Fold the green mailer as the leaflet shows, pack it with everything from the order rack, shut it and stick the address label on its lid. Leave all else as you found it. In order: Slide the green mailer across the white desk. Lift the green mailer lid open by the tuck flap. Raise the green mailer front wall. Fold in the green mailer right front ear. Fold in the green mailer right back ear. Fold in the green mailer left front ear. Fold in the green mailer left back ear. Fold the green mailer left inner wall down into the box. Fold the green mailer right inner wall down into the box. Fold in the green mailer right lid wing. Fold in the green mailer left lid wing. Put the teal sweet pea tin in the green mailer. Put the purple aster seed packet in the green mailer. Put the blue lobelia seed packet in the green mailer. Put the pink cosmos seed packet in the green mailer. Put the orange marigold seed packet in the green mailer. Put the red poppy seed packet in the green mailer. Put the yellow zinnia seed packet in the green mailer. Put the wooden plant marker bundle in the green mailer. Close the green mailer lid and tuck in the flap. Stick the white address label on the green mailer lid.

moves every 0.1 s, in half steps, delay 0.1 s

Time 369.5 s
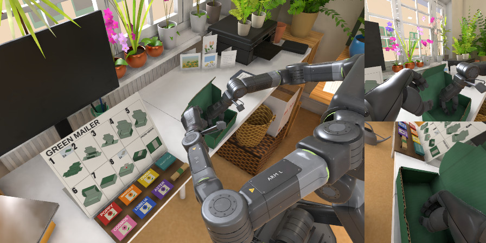C544 R534711461509600502402509481008t515535625i521558625m504558625r487559621l472561609e628656489 L511664428537563569554546429031t515476624i521430625m504430625r487430622l472427609e518625305

L444514507499458456500
L449524498496460454500e515542495
Ri500512503 L456528491494464454500e517542493
Rm500504502 L463534484495470456500e519542491
L470534481493476459500e518538489
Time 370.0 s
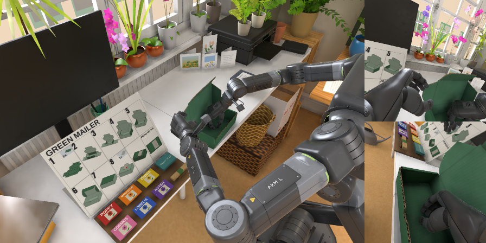C544 R534711460509600502402509481008t515535625i521558625m504558625r487559621l472561609e628656489 L499670427535551578585518450031t515476624i521430625m504430625r487430622l472427609e521635304

L477530482494480463500
L485526482494484466500e517526491
Rm501503501 L491522485495486472500
R506516501 L496518487496490478500e513518494
L497512492498494486500
